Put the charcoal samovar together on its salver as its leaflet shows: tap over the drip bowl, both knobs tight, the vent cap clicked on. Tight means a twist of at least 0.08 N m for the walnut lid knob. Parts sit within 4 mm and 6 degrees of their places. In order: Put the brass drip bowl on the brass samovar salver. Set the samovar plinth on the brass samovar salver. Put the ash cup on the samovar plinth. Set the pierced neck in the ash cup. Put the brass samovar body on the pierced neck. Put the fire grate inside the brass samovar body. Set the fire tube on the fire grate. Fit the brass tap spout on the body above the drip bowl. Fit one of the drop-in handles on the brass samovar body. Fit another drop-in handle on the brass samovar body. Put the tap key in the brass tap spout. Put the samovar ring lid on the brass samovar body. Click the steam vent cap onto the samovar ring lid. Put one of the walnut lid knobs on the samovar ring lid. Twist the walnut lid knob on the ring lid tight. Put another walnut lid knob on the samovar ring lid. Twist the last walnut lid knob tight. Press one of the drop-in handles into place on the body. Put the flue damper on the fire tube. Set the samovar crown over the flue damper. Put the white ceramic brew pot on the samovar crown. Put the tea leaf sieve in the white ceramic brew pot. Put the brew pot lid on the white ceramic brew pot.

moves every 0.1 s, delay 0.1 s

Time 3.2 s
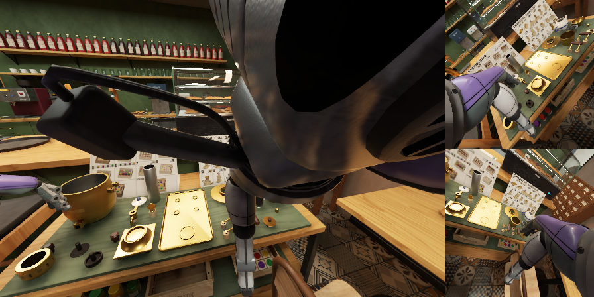C520 R506544288500600500510500600096t515488623i521606624m504606625r487607622e574512283 L409559302500600500490500400096t515512623i521394624m504394625r487393622e376563234 E506520

hold
B504501504
B513503513
B526506526
B539509539
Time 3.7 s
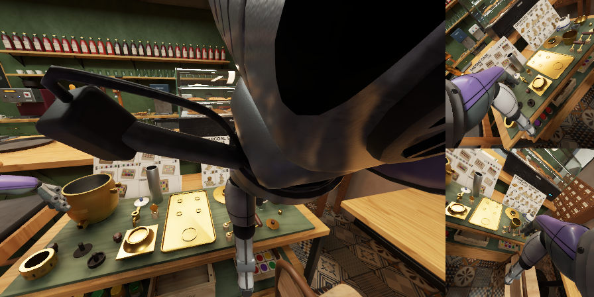C520 R506543288500600500510500600096t515488623i521606624m504606625r487607622e574513284 L409559302500600501490500400096t515512623i521394624m504394625r487393622e376563235 E506520

B550512550
B558515558
B563517564
B563517564
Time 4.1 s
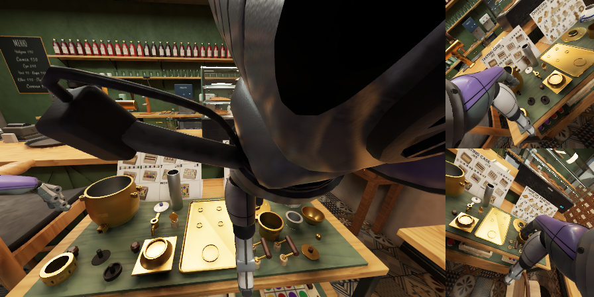C520 R506544288500600500510500600096t515488623i521606624m504606625r487607622e574512283 L409559301500600500490500400096t515512623i521394624m504394625r487393622e376563234 E506520

B561517563
B558516560
B552514554
B542510542
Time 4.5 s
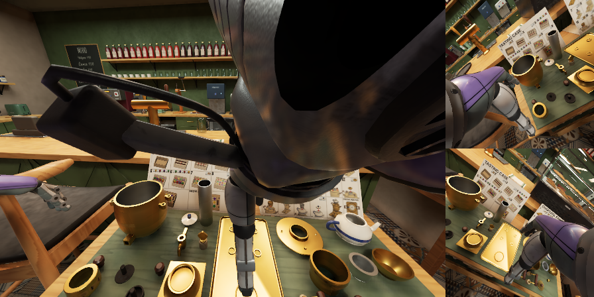C520 R506544288500600500510500600096t515488623i521606624m504606625r487607622e574512282 L409559301500600500490500400096t515512623i521394624m504394625r487393622e376563233 E506520

B531507531
B517504518
hold
hold
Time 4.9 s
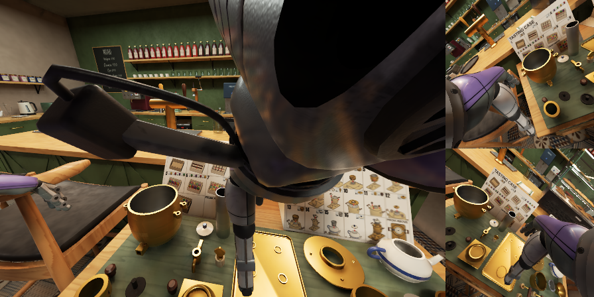C520 R506544288500600500510500600096t515488623i521606624m504606625r487607622e574512282 L409559301500600500490500400096t515512623i521394624m504394625r487393622e376563234 E506520

hold
hold
hold
hold
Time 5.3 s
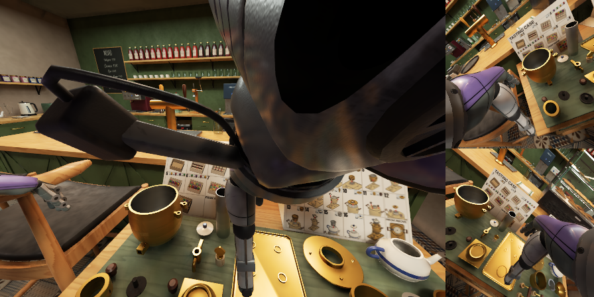C520 R506544288500600500510500600096t515488623i521606624m504606625r487607622e574512282 L409559301500600500490500400096t515512623i521394624m504394625r487393622e376563234 E506520

hold
hold
L501500501
L503501502500501499500
L506501503e501502504
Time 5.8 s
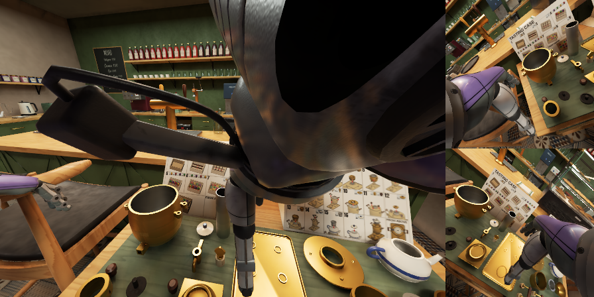C520 R506544288500600500510500600096t515488623i521606624m504606625r487607622e574512283 L410559302500600500490500401096t515512623i521394624m504394625r487393622e376563234 E506520

L510502505500502498500e502503508
L514503507501503498500e503503510
L517503509501505497500e503503511
L521503510501506497500e504502514
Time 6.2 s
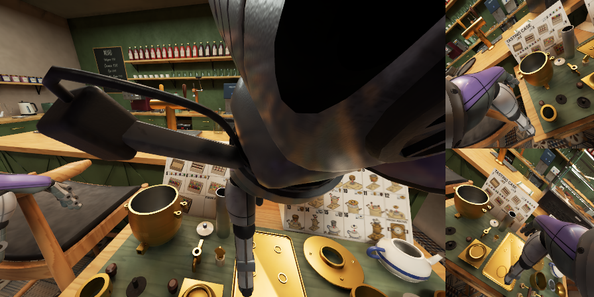C520 R506544288500600500510500600096t515488623i521606624m504606625r487607622e574512283 L415560305503600501486501401096t515512623i521394624m504394625r487393622e377564238 E506520

L524503511500506497500e504502517
L527502512501506497500e505501519
L530501512501507497500e506500521
L533501511501508497500e506499521
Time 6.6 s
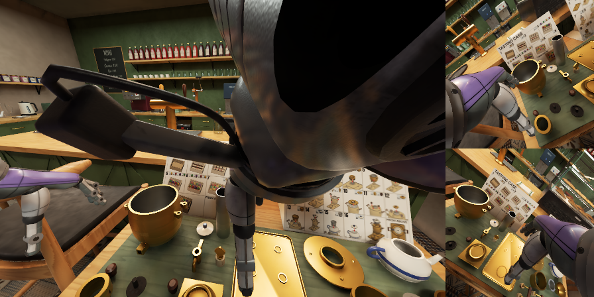C520 R506543288500600500510500600096t515488623i521606624m504606625r487607622e574512283 L426561309507600501477502403096t515512623i521394624m504394625r487393622e379564246 E506520

L534501510501508497500e507497522
L535500509500508498500e507495523
L535499508500509499500e507493523
L534499506501509500500e507491521
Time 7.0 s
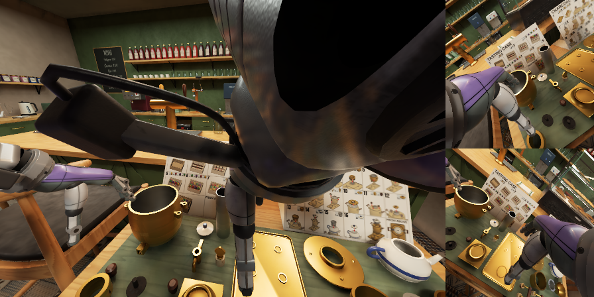C520 R506544288500600500510500600096t515488623i521606624m504606625r487607622e574512283 L441561313509600500465503406096t515512623i521394624m504394625r487393622e382561255 E506520

L532500504501508500500e506490519
L530500503501507501500e506487518
L528500502500506501500e505485516
L525500502500506502500e504484514
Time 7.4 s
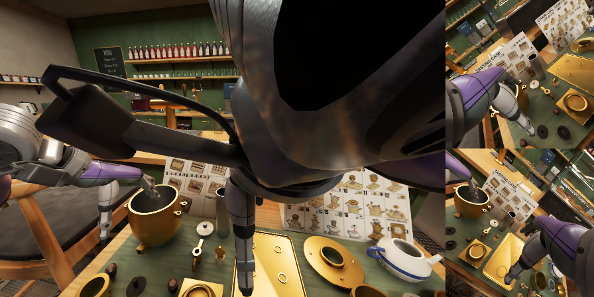C520 R506543288500600500510500600096t515488623i521606624m504606625r487607622e574512283 L453561315507600500456503410096t515512623i521394624m504394625r487393622e384556263 E506520

L521501501500505502500e504484512
L518502500501504503500e502485509
L514502499501503502500e502486506
L511501499500503502500e503487506
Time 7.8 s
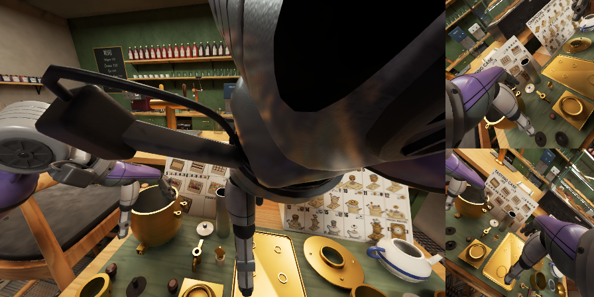C520 R506543288500600500510500600096t515488623i521606624m504606625r487607622e574512283 L461562315503600500450501413096t515512623i521394624m504394625r487393622e386549268 E506520

L509501500500503502500e502490505
L506501500e503492504
L504501500500501501500e501494502
hold
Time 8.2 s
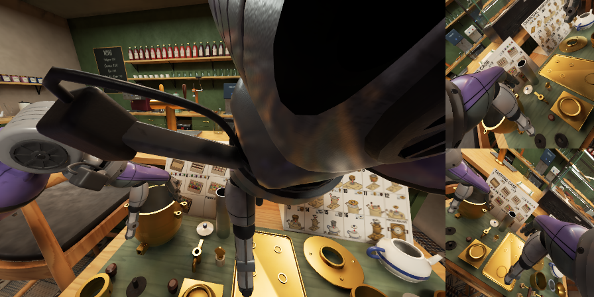C520 R506544288500600500510500600096t515488623i521606624m504606625r487607622e574512283 L463562315500600500448500415096t515512623i521394624m504394625r487393622e387546269 E506520

L501500500
hold
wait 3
R499502498498500502500
R498504496495500504500
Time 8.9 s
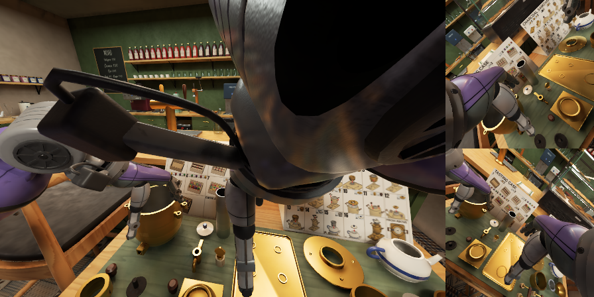C520 R506544288499600499510501600096t515488623i521606624m504606625r487607622e575513283 L464562315500600500447500415096t515512623i521394624m504394625r487393622e387546270 E506520

R497507493492501506500e507505499
R495509490489502509500e511506498
R494510486486503512500e514508497 L500500500
R492510482482504515500e516510496
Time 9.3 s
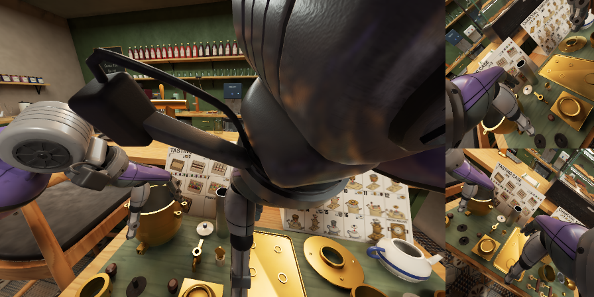C520 R504547283487598485511517598096t515488623i521606624m504606625r487607622e578515282 L464562315500600500447500415096t515512623i521394624m504394625r487393622e387546270 E506520

R490509477478505518500e518513495
R489505474474507521500e521518494
R487499472471509523500e524519492
R486493470467512525500e525519489
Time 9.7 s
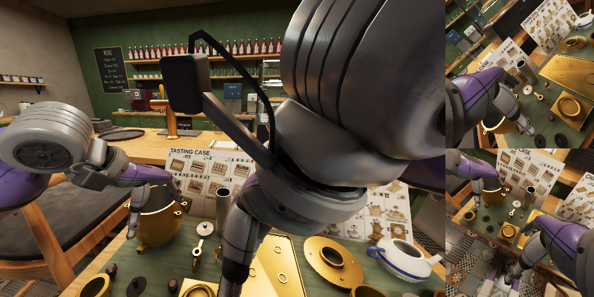C520 R498549271458579456510553584096t515488623i521606624m504606625r487607622e586522280 L464562315500600500447500415096t515512623i521394624m504394625r487393622e387546270 E506520

R486484470463515526500e525520487
R487474474459518527500e527522484
R488464481456520527500e528521482
R491454490451523528500e528523479
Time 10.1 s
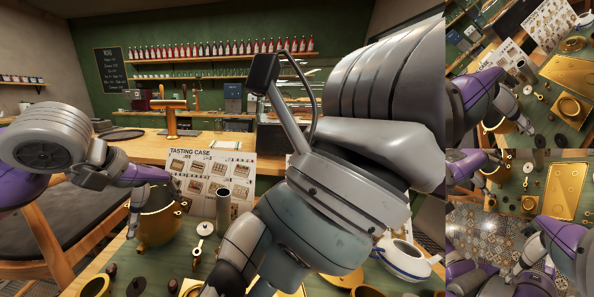C520 R491537260424526440499591541096t515488623i521606624m504606625r487607622e597530274 L464562315500600500447500415096t515512623i521394624m504394625r487393622e387546270 E506520

R497447503447525528500e529523475
R504445518444526528500e528522472
R513445534441528528500e526521469
R523451550438529528500e526521466
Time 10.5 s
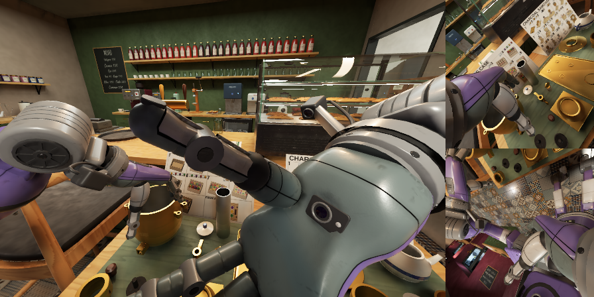C520 R491512267411458481464589473096t515488623i521606624m504606625r487607622e608538263 L464562315500600500447500415096t515512623i521394624m504394625r487393622e387546270 E506520

R535461564436530528500e524517463
R546477573436529528500e522514462
R557494578435530529500
R566515576435531529500
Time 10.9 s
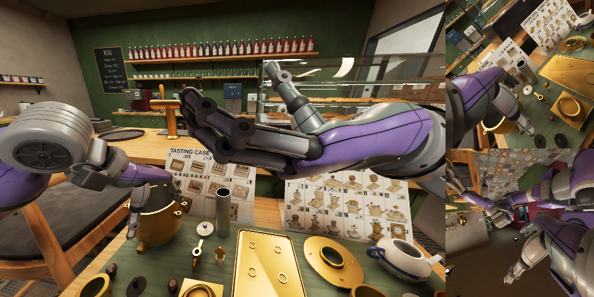C520 R510500299441448563420522444096t515488623i521606624m504606625r487607622e618543247 L464562315500600500447500415096t515512623i521394624m504394625r487393622e387546270 E506520

R575534571435532530500
R580552558438532529500
R583566542439534529500
R580566522445534527500
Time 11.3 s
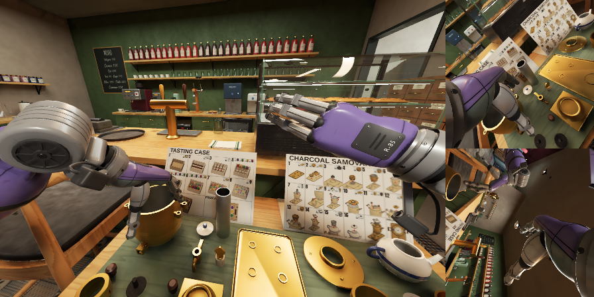C520 R544522325491514599411454499096t515488623i521606624m504606625r487607622e623543230 L464562315500600500447500415096t515512623i521394624m504394625r487393622e387546270 E506520

R573548505456531523500
R562520493470526517500
R551498486479520512500
R542491481483515511500
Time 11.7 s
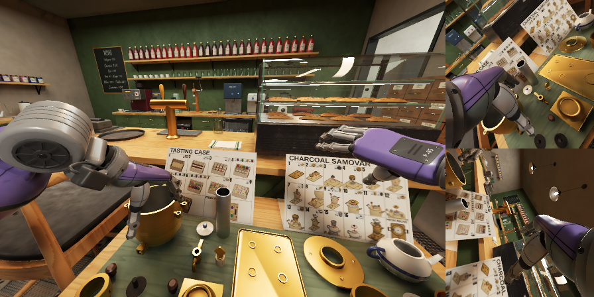C520 R571536324515560579436445554096t515488623i521606624m504606625r487607622e625539216 L464562315500600500447500415096t515512623i521394624m504394625r487393622e387546270 E506520

R535498478483513511500
R530513475479513511500e498489476
R526529473474514512500e497488478
R522539469471514513500e497488479
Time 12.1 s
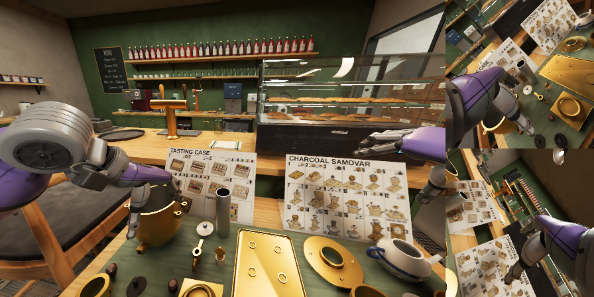C520 R585541313516582554457456579096t515488623i521606624m504606625r487607622e624534206 L464562315500600500447500415096t515512623i521394624m504394625r487393622e387546270 E506520

R517541467472513513500e497493482
R513534466474512512500e497492483
R509528468478510510500e496492488
R506522472481508508500
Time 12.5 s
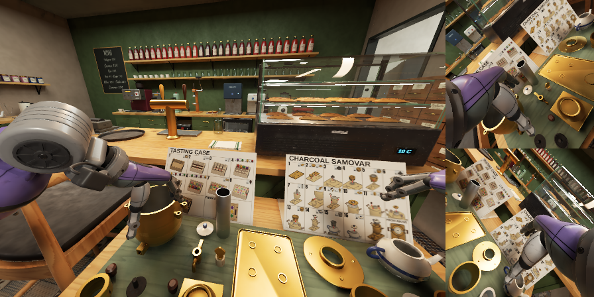C520 R590557297507598518478484596096t515488623i521606624m504606625r487607622e622530199 L464562315500600500447500415096t515512623i521394624m504394625r487393622e387546270 E506520

R504516477485506506500
R503512482488504504500
R501507489492503503500
R500503495
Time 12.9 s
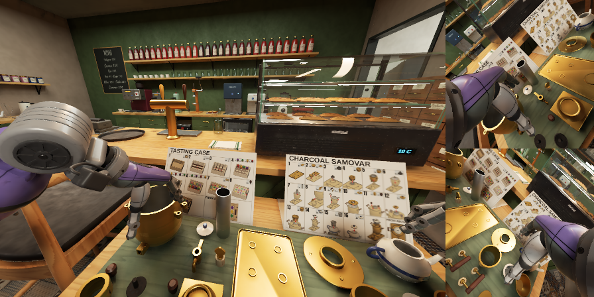C520 R591562289500600501485499599096t515488623i521606624m504606625r487607622e622529197 L464562315500600500447500415096t515512623i521394624m504394625r487393622e387546270 E506520

hold
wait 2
E493508
E476529
E456554
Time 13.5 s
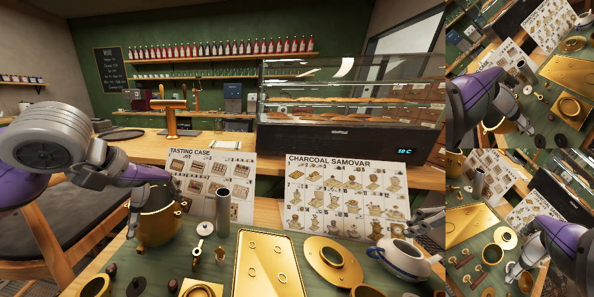C521 R590562290500600500484500599096t515488623i521606624m504606625r487607622e622528198 L463562314500600500448500414096t515512623i521394624m504394625r487393622e386546268 E505521

E445568
E452560
hold
hold
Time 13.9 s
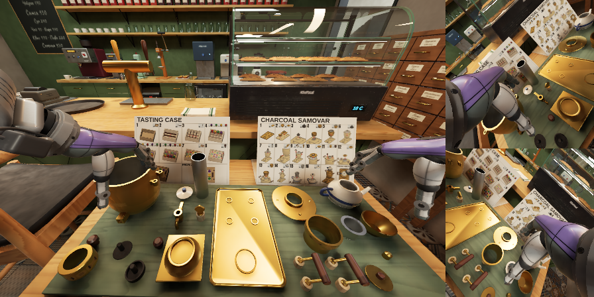C535 R576556307500600500465500594096t515488623i521606624m504606625r487607622e625523224 L446556306500600500466500406096t515512623i521394624m504394625r487393622e380540246 E494535

hold
hold
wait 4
Li501500500r500508501
Li502500500m501500500r500538496
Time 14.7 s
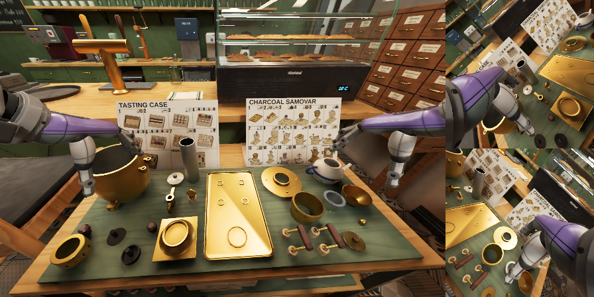C537 R574555310500600500462500593096t515488623i521606624m504606625r487607622e625522227 L444555305500600500469500405096t515512623i521394624m504394625r487393622e380539243 E492537

Li502500500m502500500r502563471
Lr502554450
Lr503527454
Lr501505473
